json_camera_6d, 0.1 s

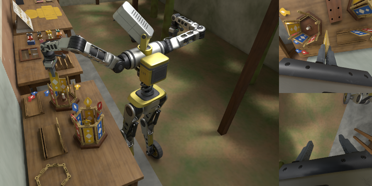R 300 -481 1990, -5 77 63, -62 47 -63, 77. L -575 -123 1469, -4 78 63, 4 63 -78, 5. Base. Camera 1233, 5 -77 -63
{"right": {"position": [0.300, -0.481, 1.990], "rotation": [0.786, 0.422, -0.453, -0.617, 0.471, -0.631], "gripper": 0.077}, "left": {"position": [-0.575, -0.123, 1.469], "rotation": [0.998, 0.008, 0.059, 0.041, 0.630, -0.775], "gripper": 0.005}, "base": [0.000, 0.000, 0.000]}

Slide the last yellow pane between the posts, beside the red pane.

{"right": {"position": [0.300, -0.481, 1.990], "rotation": [0.786, 0.422, -0.453, -0.616, 0.471, -0.631], "gripper": 0.077}, "left": {"position": [-0.576, -0.142, 1.501], "rotation": [0.986, -0.071, 0.151, 0.162, 0.634, -0.756], "gripper": 0.000}, "base": [0.000, 0.000, 0.000]}
